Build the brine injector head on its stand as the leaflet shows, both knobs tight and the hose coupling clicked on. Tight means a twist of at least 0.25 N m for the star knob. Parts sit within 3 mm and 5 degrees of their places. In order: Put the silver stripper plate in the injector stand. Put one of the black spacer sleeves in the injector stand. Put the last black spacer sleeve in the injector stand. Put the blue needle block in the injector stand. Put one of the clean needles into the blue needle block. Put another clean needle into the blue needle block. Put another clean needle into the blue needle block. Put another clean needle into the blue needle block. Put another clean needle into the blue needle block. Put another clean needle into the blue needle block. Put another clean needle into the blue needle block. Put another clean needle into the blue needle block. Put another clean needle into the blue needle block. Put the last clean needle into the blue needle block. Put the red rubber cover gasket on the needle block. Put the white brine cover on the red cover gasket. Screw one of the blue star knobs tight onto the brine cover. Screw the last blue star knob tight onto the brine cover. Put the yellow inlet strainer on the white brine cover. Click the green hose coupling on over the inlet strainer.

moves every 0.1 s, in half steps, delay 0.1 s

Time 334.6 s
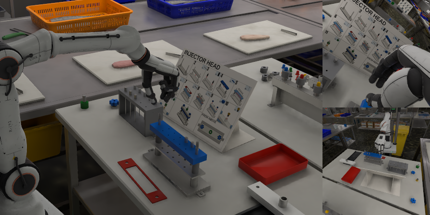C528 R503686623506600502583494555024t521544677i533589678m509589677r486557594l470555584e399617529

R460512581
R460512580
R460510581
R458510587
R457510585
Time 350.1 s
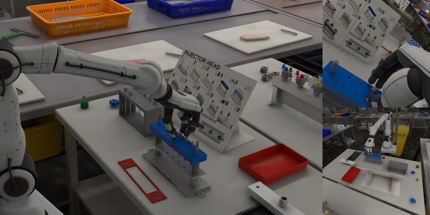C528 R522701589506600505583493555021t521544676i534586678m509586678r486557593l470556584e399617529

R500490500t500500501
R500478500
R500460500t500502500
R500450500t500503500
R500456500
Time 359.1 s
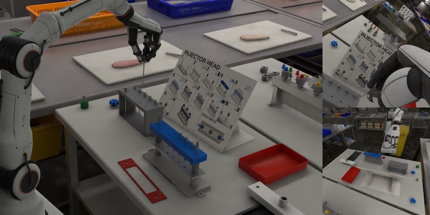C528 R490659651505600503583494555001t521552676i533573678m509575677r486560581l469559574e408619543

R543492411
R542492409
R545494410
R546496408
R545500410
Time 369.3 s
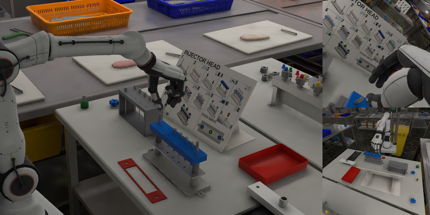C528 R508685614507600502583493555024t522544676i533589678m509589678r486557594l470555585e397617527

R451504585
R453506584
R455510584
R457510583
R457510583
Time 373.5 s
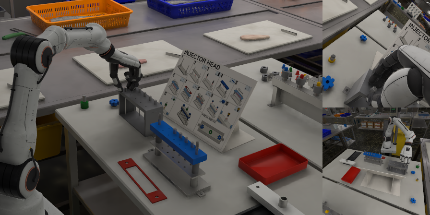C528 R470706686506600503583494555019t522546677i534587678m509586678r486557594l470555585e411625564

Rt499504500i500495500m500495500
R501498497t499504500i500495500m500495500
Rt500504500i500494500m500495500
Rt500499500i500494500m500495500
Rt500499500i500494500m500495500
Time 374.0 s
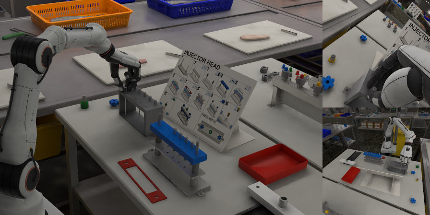C528 R470706686506600503583494555007t521550677i534579678m509579678r486557594l470555585e411625565

Rt500502500i500499500m499500500
Rt500507499i499498499m500499499r500500498l500500498
Rt501510498i499498499m500498499r500500496l501500496
Rr500500496
Ri500498499r500500496l501501496
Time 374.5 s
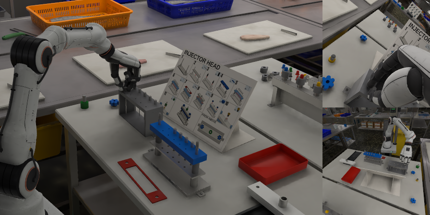C528 R469706686506600502583494555003t521551677i533575678m509576678r486557591l470555582e411625565

Rr500500496l500501496
Rr500500496
Rr500501496l500501497
Rr500501496l500501497
R502488499
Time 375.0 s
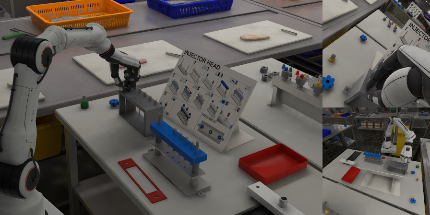C528 R469706686506600502583494555002t521552677i534574678m509575678r486557585l470557577e411625564

R502472499r499502498l500501498
R501446497i499497499m500497499
R500422496
R500404496t500507498m499497499r500502499
R499402498
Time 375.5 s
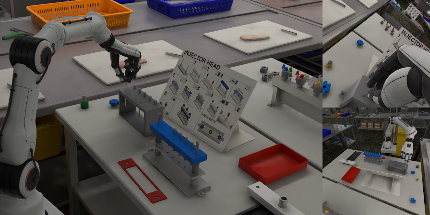C528 R470693686506600503583493555000t522553677i533575678m509575678r486559582l469558574e410625563

R499400498
R499402498
R505408490
R510420477
R522440457
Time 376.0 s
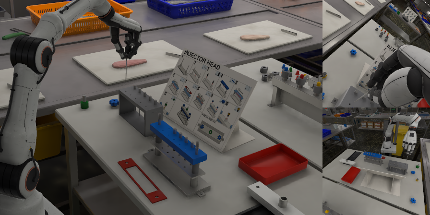C528 R470667685506600503583494555000t521554677i533575678m508575678r486561582l469558574e411625564

R533462436
R542480420
R546488412
R544492413
R543494415
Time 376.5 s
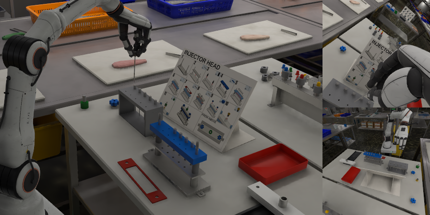C528 R481660666506600503583494555000t521554677i533575678m508575678r486561582l469558574e410621552

R544494413
R545494410
R543492411
R547492409
R548492411
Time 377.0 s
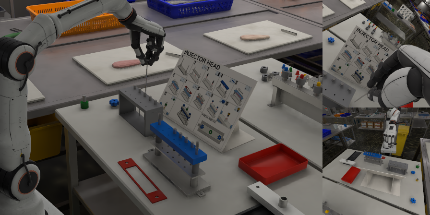C528 R493659643506600503583493555000t521554677i533575678m508575678r486561582l469558574e405618537

R544490413
R544492413
R543498415
R545506415
R543512411
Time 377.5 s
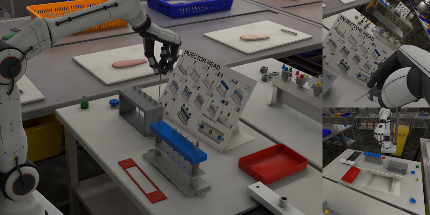C528 R505658619505600503583494555000t521554677i533575678m508575678r486561582l469558574e400617530

R536526424
R525550441
R514558465
R506550483
R500532494
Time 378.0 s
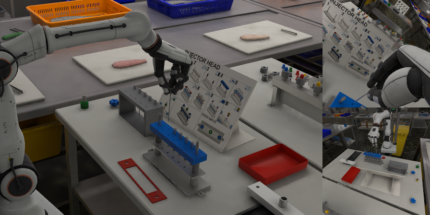C528 R513669603505600503583494555000t521554677i533575678m508575678r486561582l469558574e396617527

hold
hold
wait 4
R500500500
hold
hold
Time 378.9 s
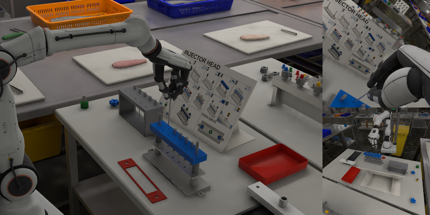C528 R513672603506600503583494555000t521554677i533575678m508575678r486561582l469558574e396617527

hold
R499502498
R499506498501500497500
R499508496503500497500
R499506496503500497500
R499504498
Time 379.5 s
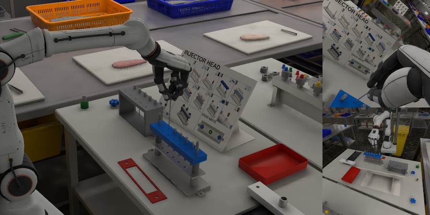C528 R513673603507600504583492555000t521554677i533575678m508575678r486561582l469558574e395618527

hold
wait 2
R501500497
R501502497
hold
hold
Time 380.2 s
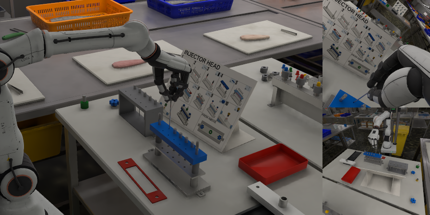C528 R513674603508600504583491555000t521554677i533575678m508575678r486561582l469558574e395618526

hold
R499500498
R499502498
R499504498
R499506498
R499504498
R499502498
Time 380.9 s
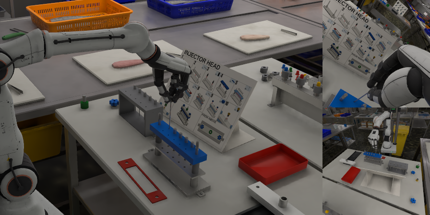C528 R513675603508600504583491555000t521554677i533575678m508575678r486561582l469558574e394618526

hold
hold
hold
R500508500
R500518500
R500530500
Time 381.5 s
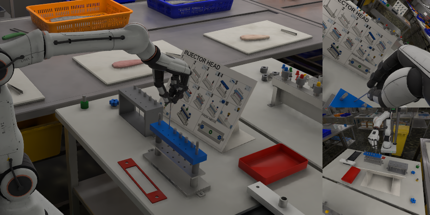C528 R513676603508600504583491555000t521554677i533575678m508575678r486561582l469558574e394618526

R499540498
R499546498
R499546498
R500534500
R500522500
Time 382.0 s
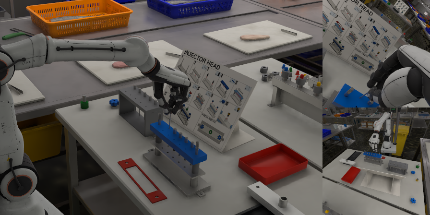C528 R513687603508600504583491555000t521554677i533575678m508575678r486561582l469558574e395618527

R499510498
hold
hold
hold
R499504498
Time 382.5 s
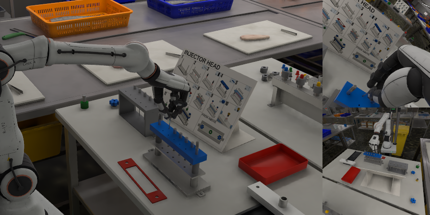C528 R514690603508600504583491555000t521554676i533575678m508575678r486561582l469558574e395617527

R497510499
R496518500
R496524501
R498526501
R499524498
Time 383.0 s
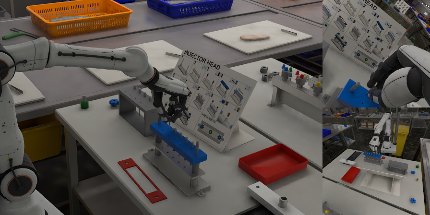C528 R513695603508600504583491555000t521554676i533575678m508575678r486561582l469558574e395617527

R499526498
R499524498
R499520498
R499512498
R500506500
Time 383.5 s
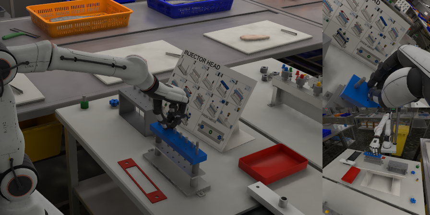C528 R513701603508600504583491555000t521554676i533575678m508575678r486561582l469558574e396617527

hold
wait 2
Rt501502499i500501500m500501499r500499502l501499502
Rt500497500i500507501m501507500l500499504
Rt500493500i501510501m501511500r500499507l501496506
Rt500491501i501511501m501510501r500499505l501498508
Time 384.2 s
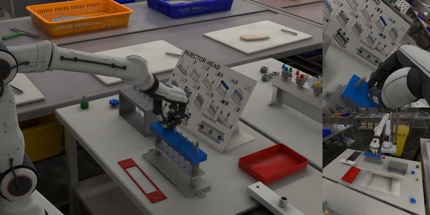C528 R513701603508600504583491555002t521554676i534577678m508577677r486560583l470557576e396617527

Rt500491501i500506499m500506500l501499506
Rt500491501m500502500r500500503l500501504
Rt500492502r500500503
Rt500492501
Rt500493502r500499502
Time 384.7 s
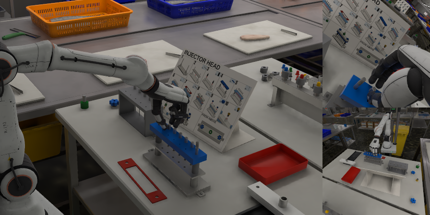C528 R513701603508600504583491555017t521548676i534587678m509587678r486559590l470556584e397617528

Rt500493502r500499502
hold
Rr500499502
hold
R499496498
R499484498
R500464500t500498500
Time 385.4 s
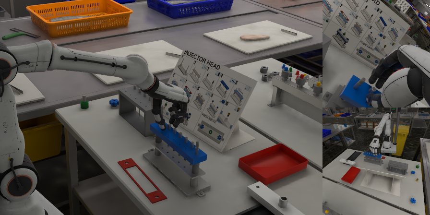C528 R513700603507600504583491555023t521542678i534587678m509587678r486557594l470556585e396617527

R498448501t500503499
R497454499t500505499
R497470499
R499488498
R499496498
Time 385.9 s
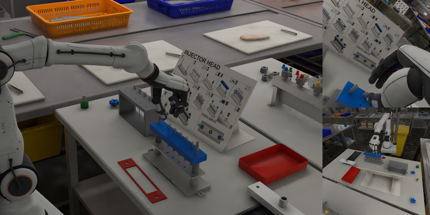C528 R513690603508600504583491555020t521546677i534587678m509587678r486557594l470556585e395618526

hold
hold
R495488510t500498500i500502501m500502500
R490480525
R486484554
R485496578
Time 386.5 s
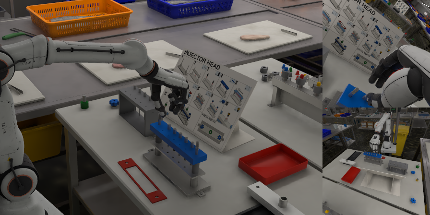C528 R512688606508600504583491555022t521545677i534588678m509588678r486557594l470556585e395618526

R484502594499500503500
R484504592
R484506592
R483506590
R482508593500498500500
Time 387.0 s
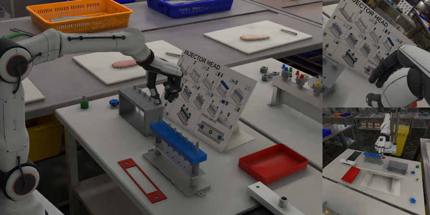C528 R508689630506600503583493555023t521544677i534589678m509589678r486557594l470556585e405618534

R481510591501498502500
R480518587
R480526578
R481528556502500499500
R484524532
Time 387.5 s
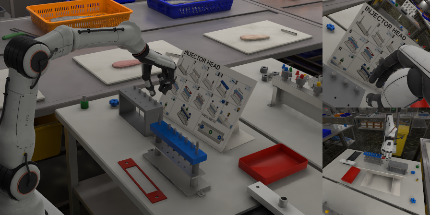C528 R502693654505600502583495555023t521544677i534589678m509589678r486557594l470556585e413620548

R489512511
hold
R501498497
hold
hold
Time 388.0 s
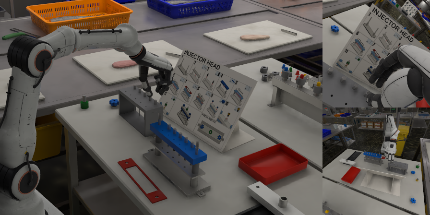C528 R500697659506600502583494555023t521544677i534589678m509589678r486557594l470556585e414621550

hold
R499496496
R498496494
hold
hold
hold
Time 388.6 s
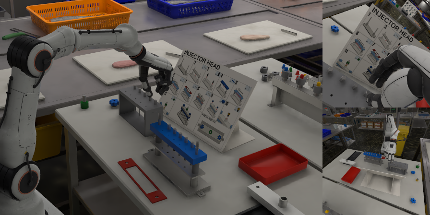C528 R500697659506600503583494555023t521544677i534589678m509589678r486557594l470556585e414621550

R501504497
R501510497
R503520497
R503526497
R503530497
R501528497
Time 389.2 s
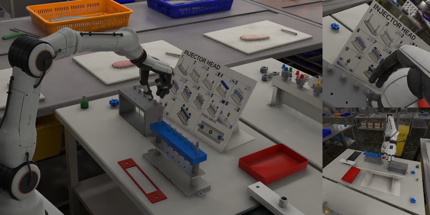C528 R501701659506600502583494555023t521544677i534589678m509589678r486557594l470556585e414621551

R501520497
R499514496
hold
hold
hold
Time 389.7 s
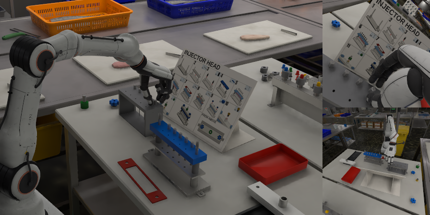C528 R501706658506600503583494555023t521545676i534589678m509589678r486557594l470556585e415622551

Rt500505500i500494499m500495500
hold
Ri500494500m500495500
R501506497500500500500t500505500i500496500m500495500
Ri500496500m500495500
Rt500505500i500495500m500495500
